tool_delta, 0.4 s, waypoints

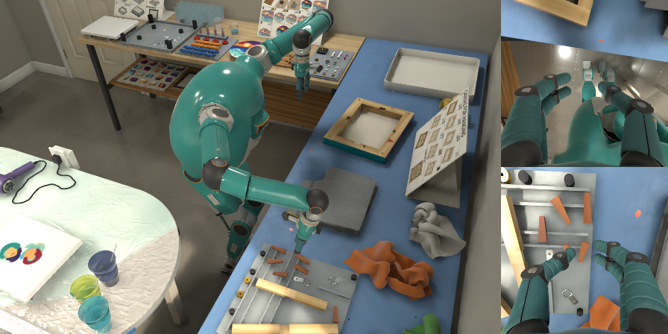R 83 1146 880, -20 98 9, 34 -2 94, 26, tips 0 -22 146, 12 21 146, -12 21 147. L 147 975 1528, 1 100 0, -34 1 -94, 40, tips 0 29 146, 12 -28 147, -12 -28 147. Base. Camera 2027, -4 67 74, 100 7 0

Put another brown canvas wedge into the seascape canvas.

R490499545500501497499t500500500i500500500m500500500 L500500500500500500501t500500500i500500500m500500500 B500500500
